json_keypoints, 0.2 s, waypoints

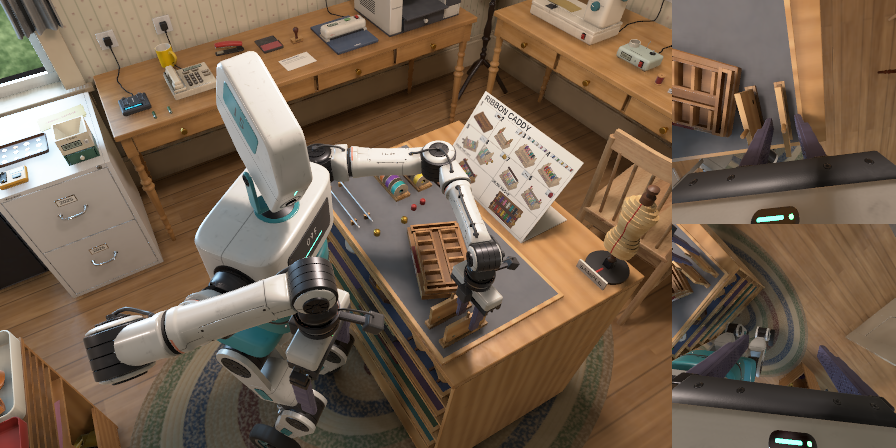R 326 -296 416, 0 0 -100, 0 -100 0, 128. L 520 98 93, 0 0 -100, 78 -62 0, 40. Base. Camera 533 -607 1212, -31 59 -75, 91 41 -6
{"right": {"points": [326.2, -295.8, 536.3, 326.2, -221.7, 416.3, 326.3, -369.7, 416.3]}, "left": {"points": [519.6, 97.9, 213.2, 543.3, 79.5, 93.2, 496.1, 116.8, 93.2]}, "base": [0.0, 0.0, 0.000]}

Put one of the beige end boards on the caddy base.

{"right": {"points": [326.5, -295.1, 536.6, 326.5, -221.1, 416.6, 326.5, -369.1, 416.6]}, "left": {"points": [519.7, 99.6, 201.2, 528.1, 93.3, 81.3, 512.2, 105.7, 81.2]}, "base": [0.5, 0.4, 0.000]}
